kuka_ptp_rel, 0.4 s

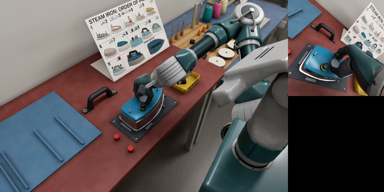R joints 132 58 -124 139 -112 77 -85, 431 -166 90, 0 0 -100, 97 -24 0, 23, tips 15 26 124, 24 64 125, 4 65 125, -10 43 56, -22 42 51. Torso joints 551. Base. Camera 113 308 707, 38 -57 -72, -83 -56 0

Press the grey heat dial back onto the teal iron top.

PTP_REL {A1 0.29, A2 0.15, A3 0.36, A4 -0.15, A5 0.58, A6 0.20, A7 -0.47}
GRIP(8.1)
SET_thumb({thumb_x -2.3, thumb_y -8.1, thumb_z 5.0})
SET_index({index_x 0.4, index_y 4.7, index_z 1.9})
SET_middle({middle_x 0.4, middle_y 4.8, middle_z 2.6})
